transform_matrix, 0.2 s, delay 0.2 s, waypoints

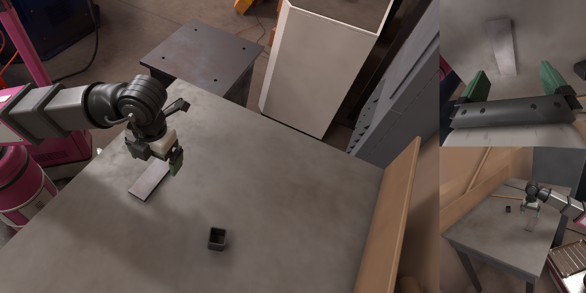R 272 558 93, 1 2 -100, 66 75 3, 94. Camera 665 564 656, -56 21 -80, 26 96 6
matrix: -0.751 0.661 0.014 0.272 0.661 0.750 0.023 0.558 0.005 0.027 -1.000 0.093; gripper: 0.094

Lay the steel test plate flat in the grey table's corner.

matrix: -0.709 0.705 0.016 0.261 0.705 0.709 0.021 0.548 0.004 0.027 -1.000 0.068
